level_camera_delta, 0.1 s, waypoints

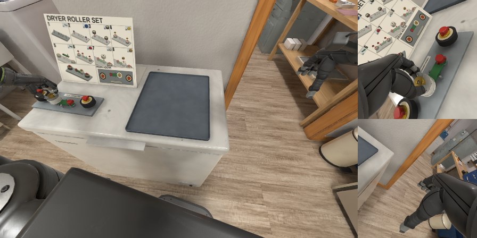R 337 226 288, 0 100 0, 30 0 95, 81, tips 13 -10 103, 18 89 104, 3 89 105, -11 90 102, -24 88 86. L -557 403 423, 0 100 0, -62 0 -79, 19, tips 14 -25 104, 20 -55 105, 6 -58 105, -8 -34 49, -18 -34 44. Base. Camera 1319, 0 81 59, 100 0 0

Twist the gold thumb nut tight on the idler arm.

R500500500500500500500 L500498498499405501508t500504500i499494500m500495500r500500500l501500499 B500500500
